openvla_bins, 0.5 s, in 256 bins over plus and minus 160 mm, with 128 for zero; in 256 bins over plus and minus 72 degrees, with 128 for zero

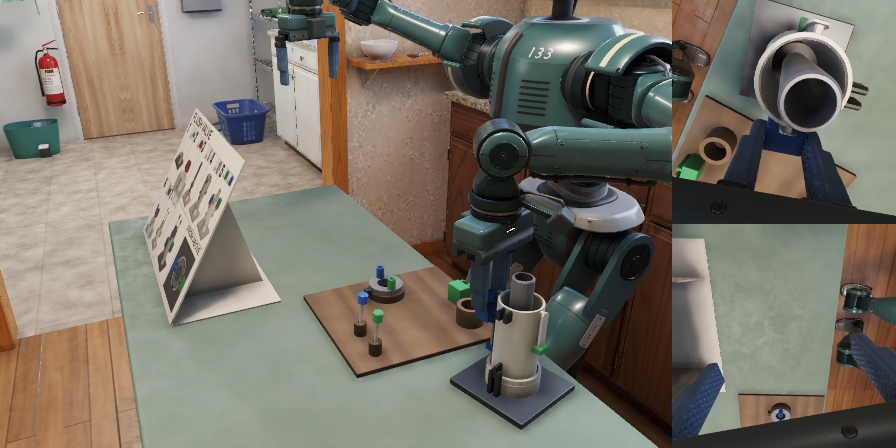R -55 -307 1225, 3 92 40, 81 -26 53, 110. L 208 98 806, 4 91 40, -77 28 -57, 31. Base. Camera 546, -3 -91 -40

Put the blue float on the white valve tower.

128 128 128 128 128 128 255 129 152 139 128 128 128 0 128 128 128
